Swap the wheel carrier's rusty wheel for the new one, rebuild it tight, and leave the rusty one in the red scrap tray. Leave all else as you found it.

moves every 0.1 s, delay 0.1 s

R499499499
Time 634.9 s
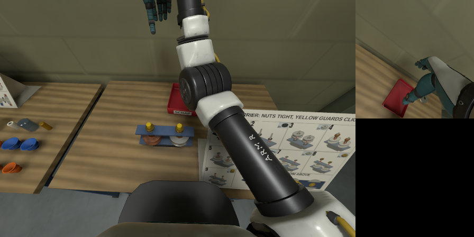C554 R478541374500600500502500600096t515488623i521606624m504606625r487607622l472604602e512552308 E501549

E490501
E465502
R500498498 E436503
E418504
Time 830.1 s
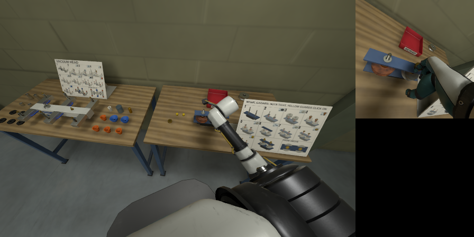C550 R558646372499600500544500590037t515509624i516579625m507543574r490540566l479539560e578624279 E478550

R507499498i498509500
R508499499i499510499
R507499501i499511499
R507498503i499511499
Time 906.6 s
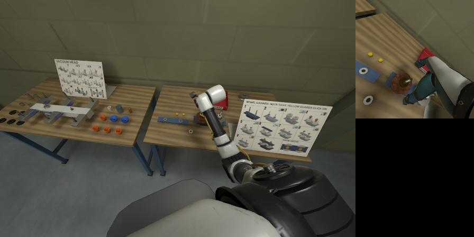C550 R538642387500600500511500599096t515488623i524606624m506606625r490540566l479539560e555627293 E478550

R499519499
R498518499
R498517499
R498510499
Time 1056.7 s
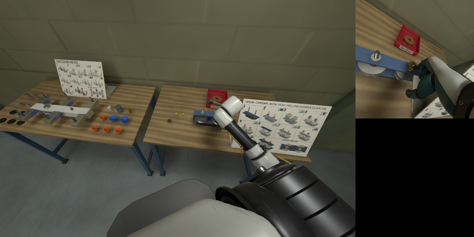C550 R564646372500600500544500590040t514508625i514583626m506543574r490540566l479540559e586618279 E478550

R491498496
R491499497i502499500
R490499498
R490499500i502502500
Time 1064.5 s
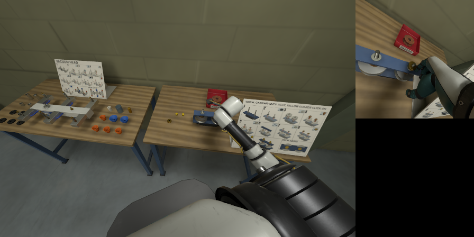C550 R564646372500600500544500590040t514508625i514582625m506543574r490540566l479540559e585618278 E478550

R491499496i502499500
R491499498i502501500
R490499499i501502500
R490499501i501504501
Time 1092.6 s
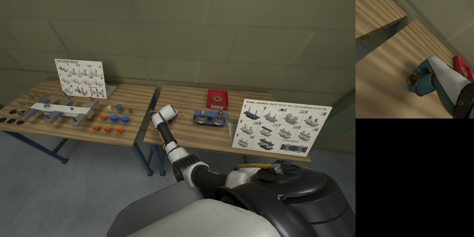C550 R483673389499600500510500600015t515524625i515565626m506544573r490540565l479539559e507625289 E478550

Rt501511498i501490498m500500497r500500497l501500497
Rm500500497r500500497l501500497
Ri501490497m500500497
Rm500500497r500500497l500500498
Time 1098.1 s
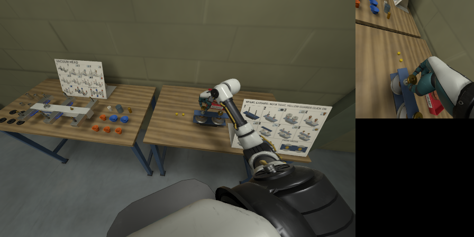C550 R537638387500600500436500577015t515525625i515565626m506545563r490543556l478541550e574616297 E478550

R499500499
R499500499
R499501499
R499501499
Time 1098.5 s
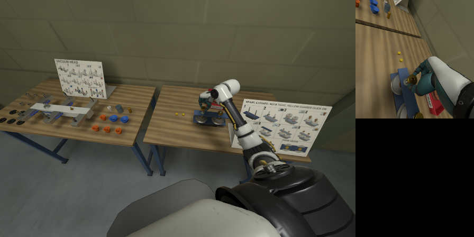C550 R537639387500600500436500577015t515525625i515565626m506545563r490543556l478541550e574616297 E478550

R499501499
R499501499
R499501499
R499501499
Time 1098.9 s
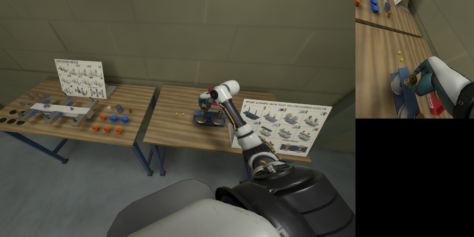C550 R536640387500600500436500577015t515525625i515565626m506545563r490543556l478541550e574617297 E478550

R499502499
R499502499
R499502499
R499501499
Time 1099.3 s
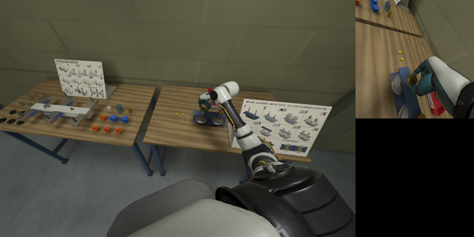C550 R537642387500600500436500577015t515525625i515565626m506545563r490543556l478541550e574617296 E478550

R499501499
R499501499
hold
R499500499
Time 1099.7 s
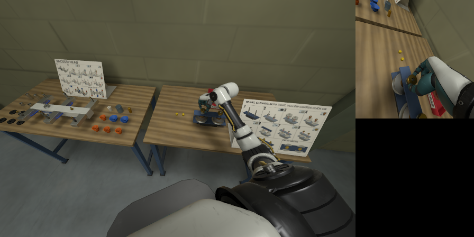C550 R537643387500600500436500577015t515525625i515565626m506545563r490543556l478541550e573618296 E478550

hold
R499500499
R499500499
R499500499
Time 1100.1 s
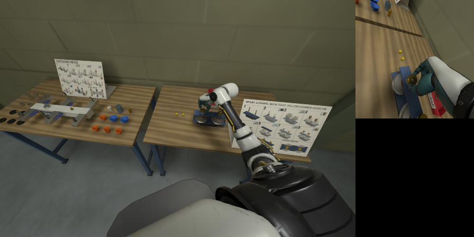C550 R537644387500600500436500577015t515525625i515565626m506545563r490543556l478541550e573618296 E478550

R499500499
R499500498
R499500498
R499498499
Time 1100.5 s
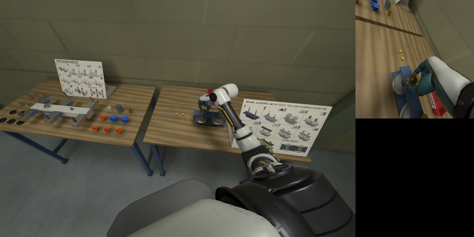C550 R537644387500600500436500577015t514525625i515565626m506545563r490543556l478541550e573618296 E478550

hold
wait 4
R499498499500511500500
R499499499500521500500
R499499499500526500500i502491498
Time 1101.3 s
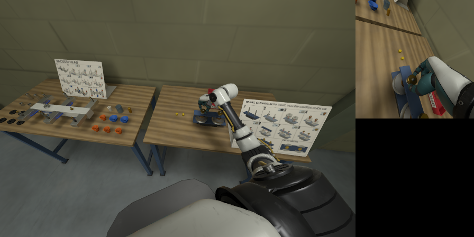C550 R537644387500600500440500580015t514525625i515565626m506545563r490543556l478541550e572619295 E478550

R499499499500526500500
R499499499500526500500t503511498i501491498
R500499499500526499500
R499499499500527499500
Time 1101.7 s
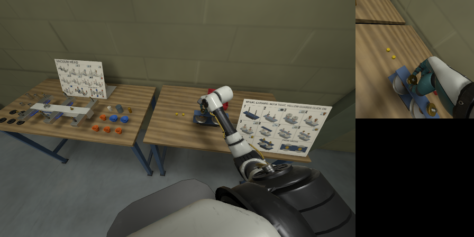C550 R537644387499600500473500596015t513525625i516565626m506545563r490543556l478541550e565624292 E478550

R499499499500527499500
R499499499500527499500
R499499499500526499500
R499499499500526500500
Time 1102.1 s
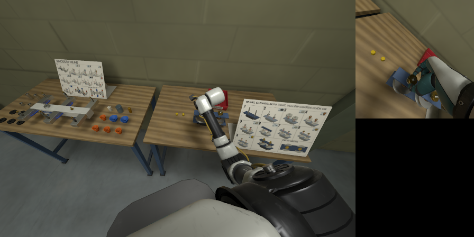C550 R537644387500600500507500600015t514526625i515566626m506545563r490543556l478541550e553628292 E478550

R499500499500525500500
R499500499500516499500
R499499499500506499500
hold
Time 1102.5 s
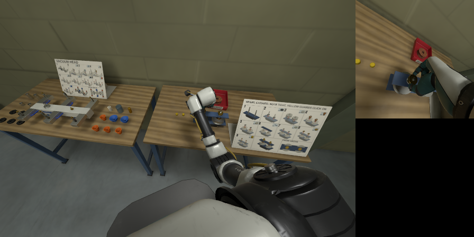C550 R537645387499600500541500591015t514526625i515566626m506545563r490543556l478541550e543629293 E478550

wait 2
Rt502505499i501495499
Rt499500500i500499500
Rt500498500i500502500
Rt500496500i500504500
Rt501490499i500511499m500500502r500499502l500499501
Rt501483499i500519499m500499507r501497503l501498505
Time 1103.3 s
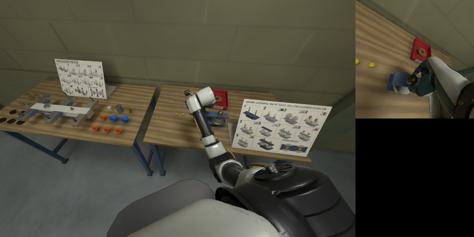C550 R537645387500600500543500590018t514523625i515568626m506545563r490543556l478541550e542629293 E478550

Rt501487500i500515500m500498508r500499505l501499504
Ri500508500m500499507r500499503l501498504
Ri500501500m500500504r500500502l500499504
Rm500500503r500501504l500500504
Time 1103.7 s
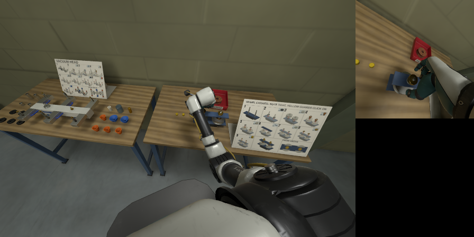C550 R537645387500600500543500590042t515508624i515586626m506543571r490541560l479540555e542629293 E478550

Rt500501500r500501504
Rr500500502l501500502
R499498497r500499501
R498498495r500499501
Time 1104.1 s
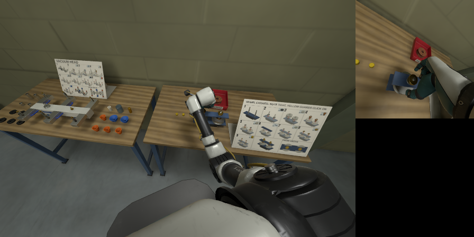C550 R537645387500600500543500590041t515508624i515585626m506543574r490542564l479539559e542629293 E478550

R497499493
R496499493r500499501
R496499492
R496499492r500500501
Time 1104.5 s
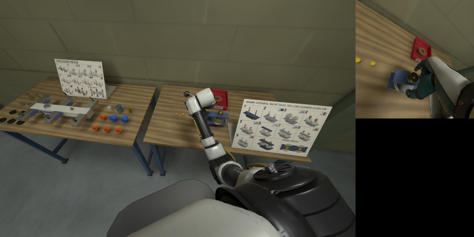C550 R536645385500600500543500590041t515508624i515585626m506543574r490540565l479539560e542630291 E478550

R497499493
hold
hold
hold
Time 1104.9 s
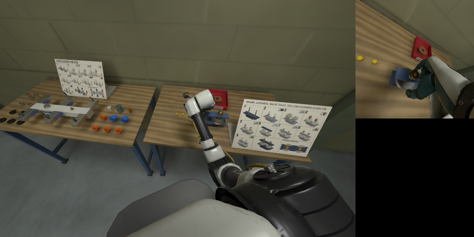C550 R536645383500600500543500590041t515508624i515586625m506543574r490540566l479539560e541631290 E478550

R501498497
R503498494
R504499492
R503499491i500498500
R502499491
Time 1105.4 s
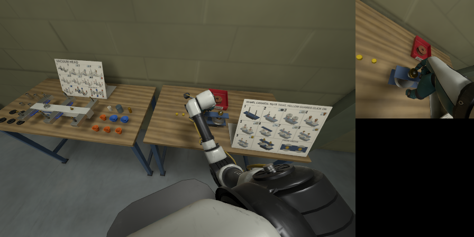C550 R537645381500600500543500590042t515508624i515588625m506543574r490540566l479539560e543631288 E478550

R500498491i500496500
R499498491i501495500
R498498491
R496498492i501493500
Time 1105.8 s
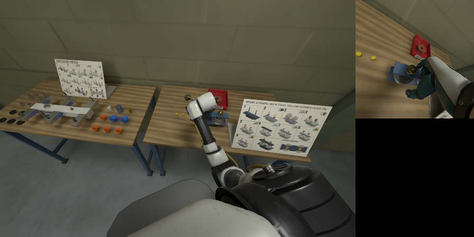C550 R537645378500600500543500590043t515508624i514589625m506543574r490540566l479539560e544632286 E478550

R495499492i501492500
R493499493i502491500
R492498494
R491498495i503492501
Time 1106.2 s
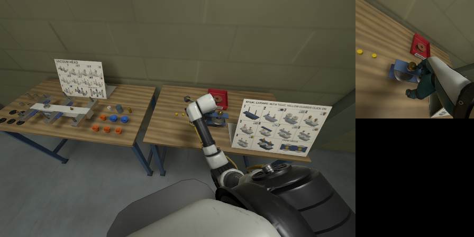C550 R537645376500600500543500590042t515508624i513588625m506543574r490540566l479539560e543633284 E478550

R490499497
R490500498i503497501
R490500500i503501501
R491500502i502503501
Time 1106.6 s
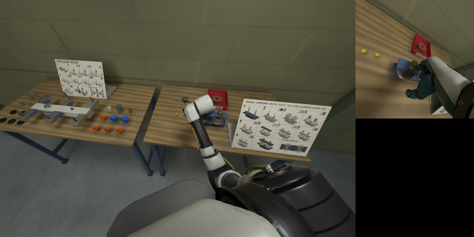C550 R534645374500600500543500590038t515508624i515579625m506543574r490540566l479539560e540634283 E478550

R492500503i502505500
R493500504i501506500
R493500505i501508500
R493500506i500509500
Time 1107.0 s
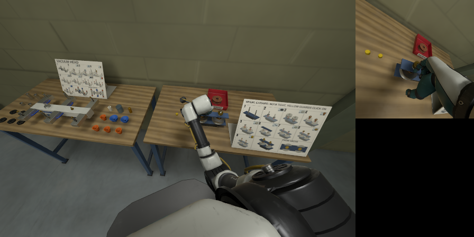C550 R532645375500600500543500590037t515509624i516578626m506543574r490540566l479539560e537634283 E478550

R494500507i500510499
R496500507i499511499
R498499508i499511499
R500499508i499512499
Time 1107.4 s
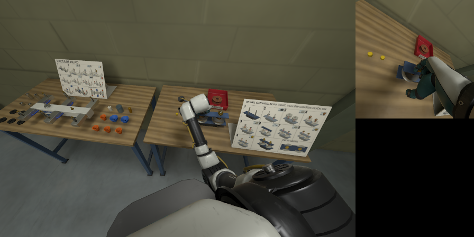C550 R530645377500600500543500590038t515509624i517580625m506543574r490540566l479539560e535633285 E478550

R501499508
R503498507i498511499
R504498506i497508499
R505498505
